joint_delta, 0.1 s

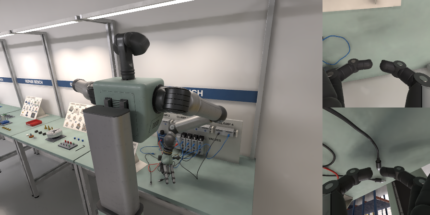R joints 66 24 -117 116 -58 -21 -56, 225 -59 38, -24 12 -96, -61 -79 6, 11, tips 0 -15 128, 23 103 129, 0 14 130, -23 103 129. L joints 99 74 -116 108 -69 -4 13, 454 429 198, 7 -2 -100, 34 94 0, 11, tips 0 15 128, 23 -103 129, 0 -14 130, -23 -103 129. Torso joints 923. Base. Camera -587 -534 793, 83 47 -31, 48 -87 -5

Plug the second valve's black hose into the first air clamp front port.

R497499499498502497498501t500500500i500500500m500500500r500499500 L500500500500500500500499t500500500i500500500m500500500r500500500 B500500500
